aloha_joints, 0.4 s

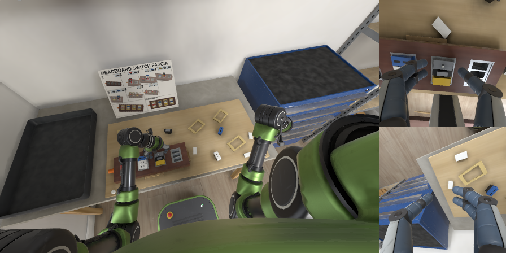R joints 29 -7 139 -44 -101 -122, 338 -463 200, 16 -19 -97, 25 96 -14, 38, tips 0 -28 145, 12 27 146, -12 27 146. L joints -13 -4 117 39 -99 114, 418 75 83, 2 1 -100, 0 -100 -1, 59, tips 0 39 145, 12 -38 147, -12 -38 146. Torso joints 663. Base. Head -14 59. Camera 98 -17 833, 50 -12 -86, -24 -97 0
[-0.224, -0.070, 2.041, 0.678, -1.727, 1.982, 0.47, 0.000, 0.039, 0.145, 0.012, -0.038, 0.147, -0.012, -0.038, 0.146, 0.507, -0.120, 2.419, -0.768, -1.756, -2.126, 0.30, 0.000, -0.028, 0.145, 0.012, 0.027, 0.146, -0.012, 0.027, 0.146, 0.663, 0.000, 0.000, 0.000, -0.243, 1.029]

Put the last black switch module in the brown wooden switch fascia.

[-0.225, -0.048, 2.092, 0.687, -1.784, 2.031, 0.47, 0.000, 0.039, 0.146, 0.012, -0.038, 0.147, -0.012, -0.038, 0.147, 0.507, -0.120, 2.419, -0.768, -1.756, -2.126, 0.30, 0.000, -0.028, 0.145, 0.012, 0.027, 0.146, -0.012, 0.027, 0.146, 0.663, 0.000, 0.000, 0.000, -0.240, 1.029]
